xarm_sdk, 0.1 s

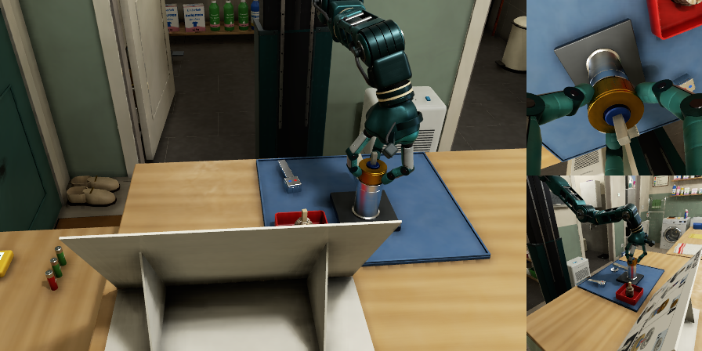R 618 0 1014, -17 -11 -98, -79 -58 20, 46, tips 0 -30 152, 27 16 152, -28 16 152. Base. Camera 1336 -332 1546, -80 13 -58, 16 99 0
arm.set_servo_cartesian([617.6, 0.4, 1013.7, 168.3, 0.8, -53.9])
arm.set_gripper_position(265)
arm.move_thumb(0.0, -30.3, 151.8)
arm.move_index(27.3, 15.8, 152.1)
arm.move_middle(-27.8, 16.0, 152.3)
base.move(0.0, 0.0, 0.0)

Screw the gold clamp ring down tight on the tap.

arm.set_servo_cartesian([616.7, -0.1, 1014.6, 168.3, 0.3, -74.9])
arm.set_gripper_position(180)
arm.move_thumb(0.0, 1.7, 135.8)
arm.move_index(-11.3, -6.0, 126.8)
arm.move_middle(11.4, -6.5, 125.9)
base.move(-0.1, 0.0, 0.0)
